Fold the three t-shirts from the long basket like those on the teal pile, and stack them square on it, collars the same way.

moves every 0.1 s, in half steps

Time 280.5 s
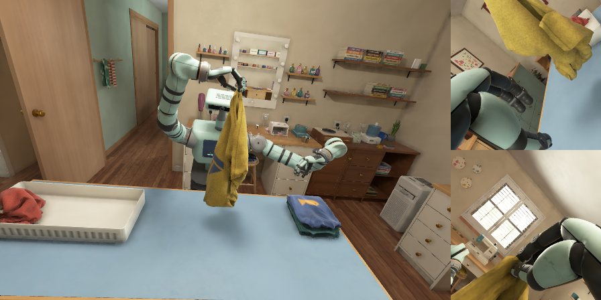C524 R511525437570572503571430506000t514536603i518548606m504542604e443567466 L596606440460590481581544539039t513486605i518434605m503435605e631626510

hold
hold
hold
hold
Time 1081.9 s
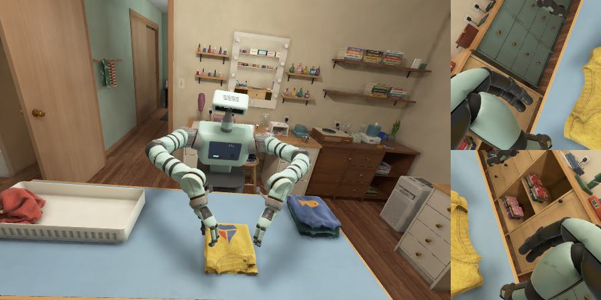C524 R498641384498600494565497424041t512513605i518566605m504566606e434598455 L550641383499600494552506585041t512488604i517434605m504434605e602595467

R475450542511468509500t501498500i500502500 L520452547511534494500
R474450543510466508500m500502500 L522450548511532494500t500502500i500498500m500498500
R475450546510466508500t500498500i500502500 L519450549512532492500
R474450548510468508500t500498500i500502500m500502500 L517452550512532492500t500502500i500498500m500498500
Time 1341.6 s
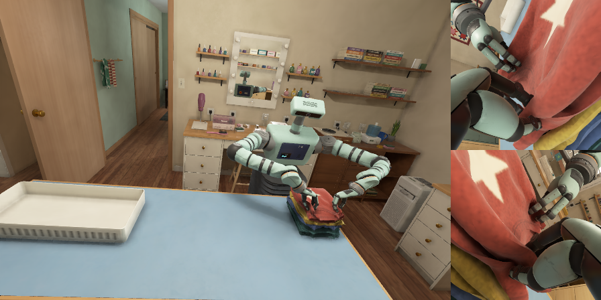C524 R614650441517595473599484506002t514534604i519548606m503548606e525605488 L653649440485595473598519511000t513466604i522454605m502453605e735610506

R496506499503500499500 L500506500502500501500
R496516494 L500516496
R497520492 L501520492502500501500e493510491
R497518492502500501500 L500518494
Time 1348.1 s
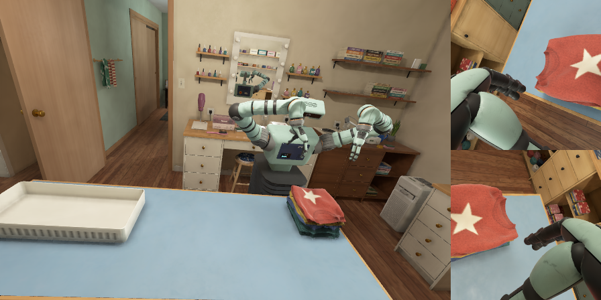C524 R593588475484597519556525421081t512489603i518585605m503589605e522559512 L672589477509598520542478588081t512511603i518411604m503411605e734561528

hold
hold
hold
hold
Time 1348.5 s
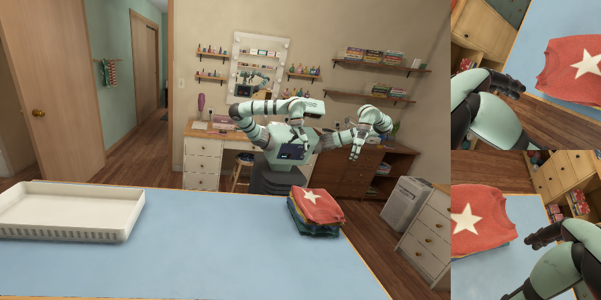C524 R593588475484597519556525421081t512489603i518585605m503589605e522559512 L672589477509598520542478588081t512511603i518411604m503411605e734561528

done
